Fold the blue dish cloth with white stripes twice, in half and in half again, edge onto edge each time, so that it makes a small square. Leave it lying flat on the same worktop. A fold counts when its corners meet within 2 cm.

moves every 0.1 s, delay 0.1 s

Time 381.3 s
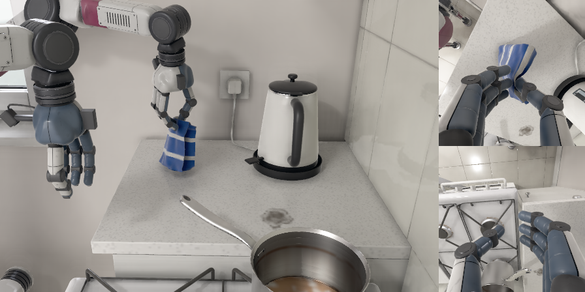C525 R434590405501600500503500600022t500479645i523519646m500519646r477519647e375529352 L472592489500599514588494547003t500514645i523489647m500494646r477489647e399534511

hold
L500500500500497499500
L500500501500493499500
L500500502500491499500
L500500501500489498500
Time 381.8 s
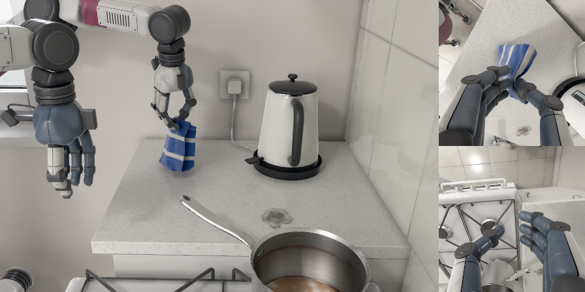C525 R434590405501600500503500600022t500479645i523519646m500519646r477519647e375529352 L472592489500599514586493551003t500514645i523489647m500494646r477489647e398534511

L500500501500487498500
L500500502500485498500
L500501502500484498500
L500500502500483498500
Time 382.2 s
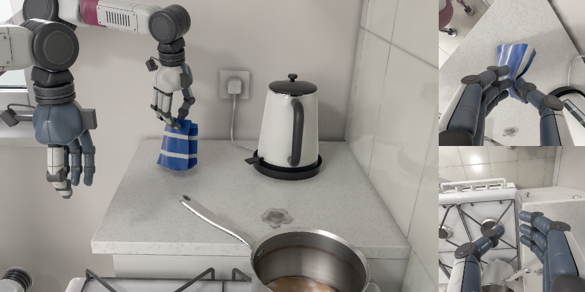C525 R434590405501600500503500600022t500479645i523519646m500519646r477519647e375529352 L472592490500599514577491564003t500514645i523489647m500494646r477489647e398533511

L500500503500482497500
L500500503500482497500
L500501502500482497500
L500500502500482498500
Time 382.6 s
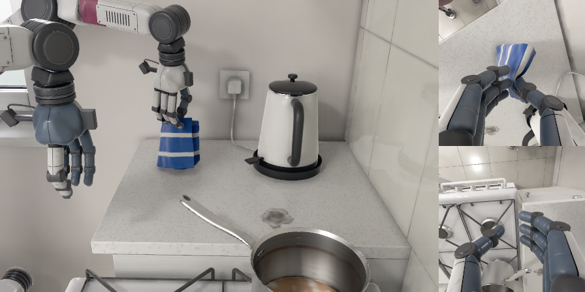C525 R434590405501600500503500600022t500479645i523519646m500519646r477519647e375529352 L472593491500599514555488583003t500514645i523489647m500494646r477489647e397532510

L500500502500482498500
L500500503500482497500
L500500503500483497500
L500500502500484498500
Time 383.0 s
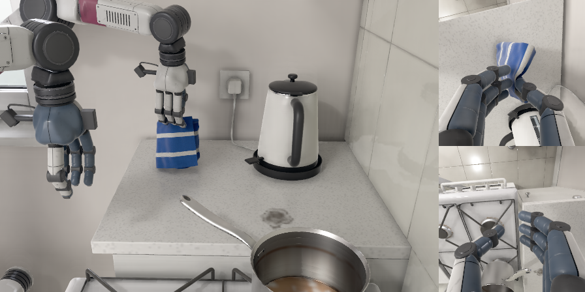C525 R434590405501600500503500600022t500479645i523519646m500519646r477519647e375529352 L472593492500599514530486594003t500514645i523489647m500494646r477489647e397532510

L500501502500486498500
L500501501500488498500
L500499501500490499500
L500500501500491499500
